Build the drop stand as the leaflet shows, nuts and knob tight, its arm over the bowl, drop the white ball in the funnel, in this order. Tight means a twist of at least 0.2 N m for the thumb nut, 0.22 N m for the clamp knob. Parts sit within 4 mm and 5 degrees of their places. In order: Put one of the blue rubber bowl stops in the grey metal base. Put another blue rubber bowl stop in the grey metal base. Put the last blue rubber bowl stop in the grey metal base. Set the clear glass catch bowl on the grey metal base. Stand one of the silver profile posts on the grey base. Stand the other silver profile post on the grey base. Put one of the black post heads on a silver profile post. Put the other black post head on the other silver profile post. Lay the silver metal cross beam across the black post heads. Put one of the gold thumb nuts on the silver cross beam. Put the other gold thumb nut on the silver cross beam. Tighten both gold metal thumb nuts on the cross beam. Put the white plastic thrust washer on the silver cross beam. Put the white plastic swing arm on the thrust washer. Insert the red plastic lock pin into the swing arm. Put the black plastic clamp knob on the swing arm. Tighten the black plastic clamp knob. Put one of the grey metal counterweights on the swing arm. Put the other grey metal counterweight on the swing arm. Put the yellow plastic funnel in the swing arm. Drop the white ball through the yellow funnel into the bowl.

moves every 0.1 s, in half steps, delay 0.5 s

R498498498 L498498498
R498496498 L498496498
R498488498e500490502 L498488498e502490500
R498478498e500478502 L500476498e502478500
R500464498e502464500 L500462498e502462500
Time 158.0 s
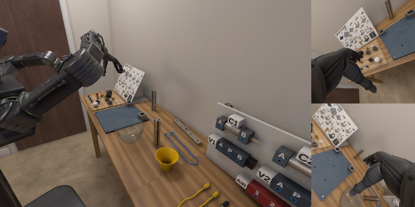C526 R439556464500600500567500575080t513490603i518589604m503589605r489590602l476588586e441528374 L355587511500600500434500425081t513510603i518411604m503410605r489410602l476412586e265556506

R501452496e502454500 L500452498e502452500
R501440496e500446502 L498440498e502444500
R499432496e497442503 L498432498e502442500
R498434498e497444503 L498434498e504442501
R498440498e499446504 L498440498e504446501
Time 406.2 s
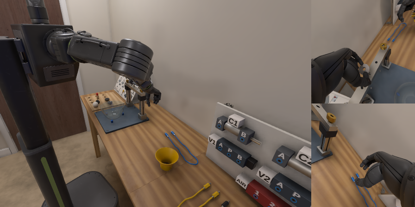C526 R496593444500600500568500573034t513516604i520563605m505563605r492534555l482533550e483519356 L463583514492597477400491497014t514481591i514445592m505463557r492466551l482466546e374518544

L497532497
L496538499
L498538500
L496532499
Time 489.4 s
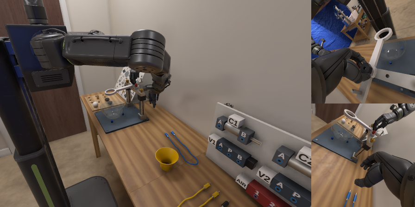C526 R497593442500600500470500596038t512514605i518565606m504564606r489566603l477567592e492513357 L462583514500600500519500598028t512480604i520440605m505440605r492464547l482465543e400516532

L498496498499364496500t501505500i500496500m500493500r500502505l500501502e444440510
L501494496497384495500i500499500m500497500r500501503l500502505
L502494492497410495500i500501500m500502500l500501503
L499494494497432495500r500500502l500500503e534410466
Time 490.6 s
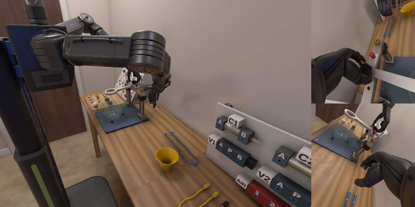C526 R497593442500600500470500596038t512514605i518565606m504564606r489566603l477567592e492514357 L462583514499600500401499517043t513488604i520433605m505433605r492466553l482467549e383493536

L500498498502354498500e620480440
L498500498502354500500e633448415
L497498497504364501500e623438404
L497494497504404501500e589452423
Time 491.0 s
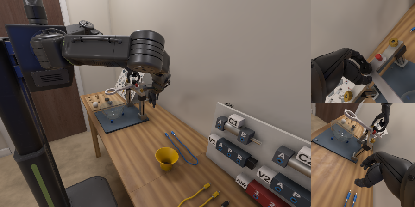C526 R496593443500600500470500596038t512514605i518565606m504564606r489566603l477567592e492514357 L462584514498600499410498457043t513488604i520433605m505433605r492466555l482467550e382503539

L496494499504448501500
hold
hold
hold
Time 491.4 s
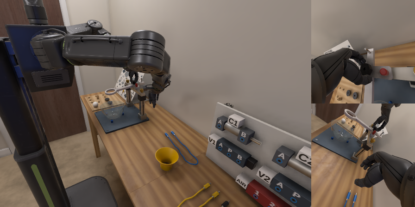C526 R496593443500600500470500596038t512514605i518565606m504564606r489566603l477567592e492514357 L462584514500600499470499405043t513488604i520433605m505433605r492466555l482467550e399502531

hold
hold
L498500498t500497500i500503500m500503500
L498500498500504500500t500491500i500509500m500509500e506492491
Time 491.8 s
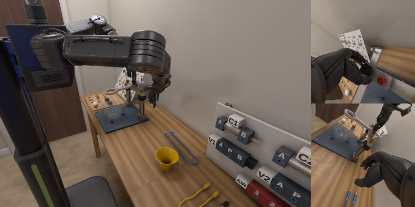C526 R497593442500600500470500596038t512514605i518565606m504564606r489566603l477567592e492514357 L462583514500600500501500400043t513488604i520433605m505433605r492466555l482467550e409496522

L498500498500508500500t500497500i500502500m500501500e507484487
L498500500500516500500t501484497i499507499m500507498r500500499l500500498e503478488
L498500500500530500500t502472491i498513496m500512495r500500497l501500498
L498500502500550500500t504463484i498519494m500518493
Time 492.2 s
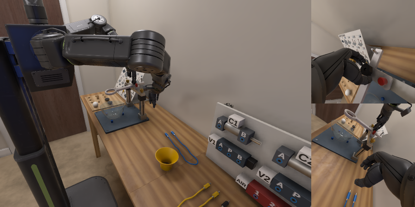C526 R497593443500600500470500596038t512514605i518565606m504564606r489566603l477567592e492514357 L462583514500600501502501400043t513488604i520433605m505434605r492466555l482467550e409496522

L497498503498580500500t503466485l501499498e451496538
L496500501498608502500t503467486m500516494r500500498e417524570
L496500499498628500500t502473491i498515497m500514496r500500498l500500498e383558593
L496500499500636500500t502470488i498517496m500515495r500500498l500500498e366584596
